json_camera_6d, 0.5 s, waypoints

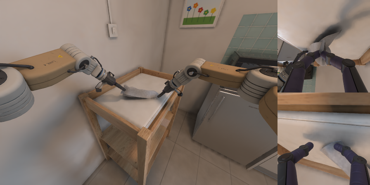R 168 4 682, -26 35 90, -68 59 -43, 46, tips 0 -32 146, 0 31 147. L -100 -23 574, 52 41 75, -66 -37 66, 0, tips 0 0 142, 0 -11 149. Head -10 33. Camera 1305, 0 -84 -55
{"right": {"position": [0.168, 0.004, 0.682], "rotation": [0.685, 0.724, -0.082, -0.679, 0.594, -0.432], "gripper": 0.046, "thumb": [0.000, -0.032, 0.146], "index": [0.000, 0.031, 0.147]}, "left": {"position": [-0.100, -0.023, 0.574], "rotation": [-0.548, 0.833, -0.074, -0.655, -0.373, 0.657], "gripper": 0.000, "thumb": [0.000, 0.000, 0.142], "index": [0.000, -0.011, 0.149]}, "head": [-0.175, 0.578]}

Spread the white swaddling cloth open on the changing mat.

{"right": {"position": [0.169, 0.005, 0.683], "rotation": [0.687, 0.722, -0.083, -0.678, 0.597, -0.429], "gripper": 0.047, "thumb": [0.000, -0.032, 0.146], "index": [0.000, 0.033, 0.147]}, "left": {"position": [-0.100, -0.024, 0.572], "rotation": [-0.548, 0.833, -0.074, -0.655, -0.373, 0.657], "gripper": 0.000, "thumb": [0.000, -0.022, 0.128], "index": [0.000, 0.034, 0.115]}, "head": [-0.175, 0.578]}
